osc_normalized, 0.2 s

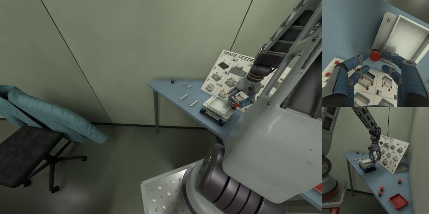R 587 -363 112, 0 0 -100, 68 73 0, 31, tips 19 -24 147, 18 24 147, -18 23 146, -18 -23 146. Base. Camera 307 166 527, 66 -21 -73, -30 -95 0

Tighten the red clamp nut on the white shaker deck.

[0.024, 0.036, 0.001, 0.000, 0.001, 0.660, 0.50, 0.000, 0.000, 0.000, 0.000, 0.000, 0.000, 0.000, 0.000, 0.000, 0.000, 0.000, 0.000, 0.000, 0.000, 0.000]
